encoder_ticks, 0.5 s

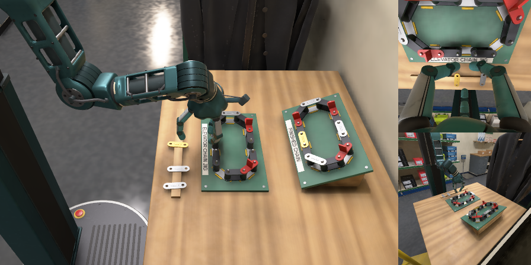R joints 12 8 100 38 -92 116, 457 -12 78, 2 0 -100, -53 -85 -1, 54, tips 0 -19 152, 17 10 152, -58 33 153. Torso joints 805. Base. Camera 398 -681 752, 4 71 -70, 100 -5 1
2189,2143,3191,2478,1007,3369,54,0,-19,152,17,10,152,-58,33,153,805,0,0,2048

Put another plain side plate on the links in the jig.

2322,2080,3213,2504,949,3247,54,0,-19,152,17,9,152,-59,33,152,805,0,0,2048
